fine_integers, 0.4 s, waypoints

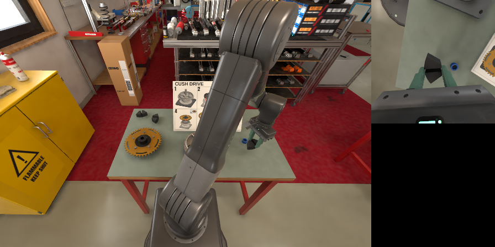R 357 -333 122, 0 -1 -100, 92 39 0, 39. Base. Head 0 45. Camera -88 -2 693, 71 0 -71, 0 -100 0
35662,-33254,12185,17318,26182,-76,3881,0,0,0,15,7859

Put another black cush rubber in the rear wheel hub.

33305,-19234,17266,15346,27435,52,2981,-21,-8,-1,7,7857
